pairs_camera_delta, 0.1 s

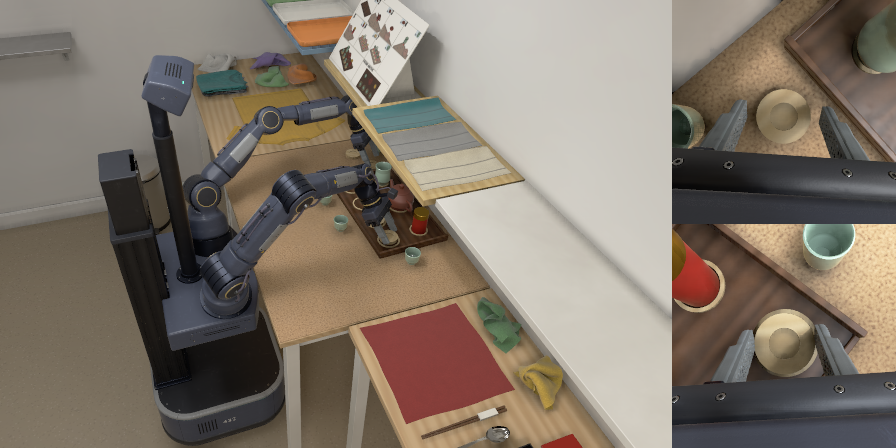R 172 32 1741, 45 81 39, -43 57 -70, 59. L 137 -251 2066, 37 81 45, -42 58 -70, 72. Base. Camera 1993, 3 -76 -65

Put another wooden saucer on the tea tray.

R: position x=+0 y=+2 z=+1 grip=-5 | L: position x=+0 y=+8 z=+6
